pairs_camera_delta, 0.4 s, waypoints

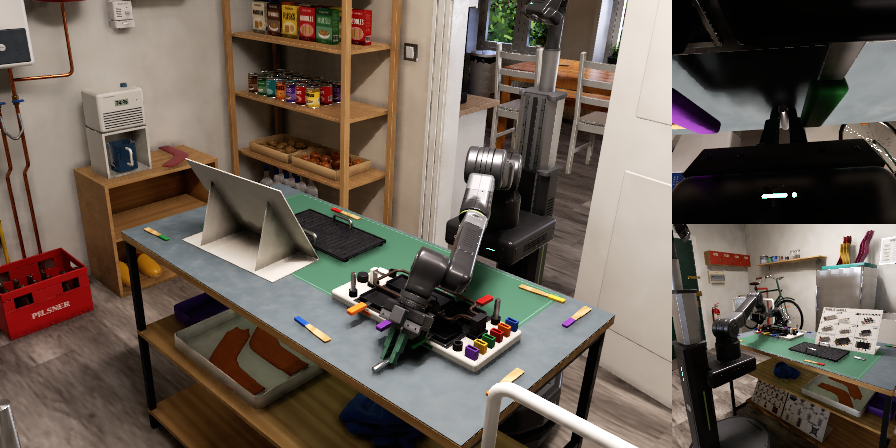R 121 300 1440, -40 91 -6, 73 28 -63, 12. Base. Camera 875, 1 -92 -40

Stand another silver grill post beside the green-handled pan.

position x=+15 y=-53 z=-21 rotation rx=-12.7 ry=+22.5 rz=-9.6 grip=-12 | base forward=+0 left=+0 turn_left=+0.0
